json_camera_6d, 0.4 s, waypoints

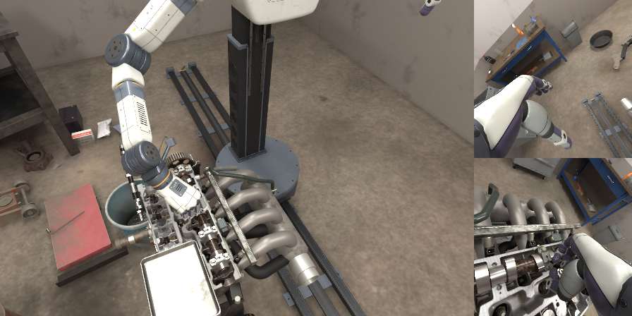R -132 153 862, 1 68 74, 92 28 -27, 3, tips 15 34 106, 18 59 107, 6 44 68, -10 41 61, -22 40 55. L 365 -228 500, 1 68 74, -44 -66 61, 96, tips 15 12 123, 21 -106 124, 4 -106 125, -13 -107 122, -28 -104 102. Base. Camera 1474, -1 -68 -74
{"right": {"position": [-0.132, 0.153, 0.862], "rotation": [0.389, -0.682, 0.619, 0.921, 0.281, -0.270], "gripper": 0.003, "thumb": [0.015, 0.034, 0.106], "index": [0.018, 0.059, 0.107], "middle": [0.006, 0.044, 0.068], "ring": [-0.010, 0.041, 0.061], "little": [-0.022, 0.040, 0.055]}, "left": {"position": [0.365, -0.228, 0.500], "rotation": [-0.898, 0.329, -0.292, -0.440, -0.659, 0.610], "gripper": 0.096, "thumb": [0.015, 0.012, 0.123], "index": [0.021, -0.106, 0.124], "middle": [0.004, -0.106, 0.125], "ring": [-0.013, -0.107, 0.122], "little": [-0.028, -0.104, 0.102]}, "base": [0.000, 0.000, 0.000]}

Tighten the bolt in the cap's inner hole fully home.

{"right": {"position": [-0.131, 0.151, 0.863], "rotation": [0.369, -0.685, 0.628, 0.929, 0.267, -0.254], "gripper": 0.001, "thumb": [0.016, 0.036, 0.106], "index": [0.019, 0.057, 0.107], "middle": [0.006, 0.044, 0.071], "ring": [-0.010, 0.041, 0.063], "little": [-0.021, 0.040, 0.058]}, "left": {"position": [0.366, -0.229, 0.500], "rotation": [-0.898, 0.328, -0.292, -0.440, -0.659, 0.610], "gripper": 0.096, "thumb": [0.015, 0.012, 0.123], "index": [0.021, -0.106, 0.124], "middle": [0.004, -0.106, 0.125], "ring": [-0.013, -0.107, 0.122], "little": [-0.028, -0.104, 0.102]}, "base": [0.000, 0.000, 0.000]}
